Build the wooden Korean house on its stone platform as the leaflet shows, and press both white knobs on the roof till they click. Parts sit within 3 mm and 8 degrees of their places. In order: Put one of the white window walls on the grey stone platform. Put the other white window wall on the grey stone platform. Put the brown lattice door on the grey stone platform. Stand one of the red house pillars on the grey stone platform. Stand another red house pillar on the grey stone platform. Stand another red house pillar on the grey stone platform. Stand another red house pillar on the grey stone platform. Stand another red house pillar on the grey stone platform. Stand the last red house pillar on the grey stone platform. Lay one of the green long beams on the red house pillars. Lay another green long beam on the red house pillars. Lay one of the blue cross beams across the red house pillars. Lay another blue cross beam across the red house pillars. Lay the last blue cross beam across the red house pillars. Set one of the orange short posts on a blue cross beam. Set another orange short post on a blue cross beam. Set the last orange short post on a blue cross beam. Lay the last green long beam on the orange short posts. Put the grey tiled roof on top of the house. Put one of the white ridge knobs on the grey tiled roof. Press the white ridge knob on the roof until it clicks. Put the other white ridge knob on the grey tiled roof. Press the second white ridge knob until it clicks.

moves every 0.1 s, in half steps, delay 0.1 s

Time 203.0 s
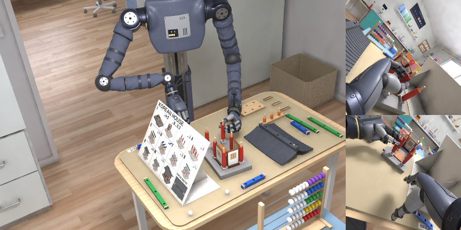C533 R486788683500600500543500410096t515488623i521606624m504606625r487607622l472604602e394733698 L535782652424498435435500576015t515468625i524438625m506438625r490457557l478459553e561752773

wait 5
L498500502
L498502502
L500504500
L500504498
L500504498
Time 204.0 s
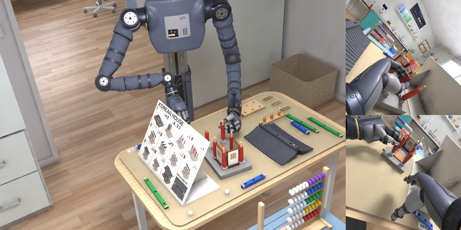C533 R486788683500600500543500410096t515488623i521606624m504606625r487607622l472604602e394733698 L535782652424498435435500576015t515468625i524438625m506438625r490457557l478459553e561752773

L498506500
L498506500
L500506500
hold
L500502500
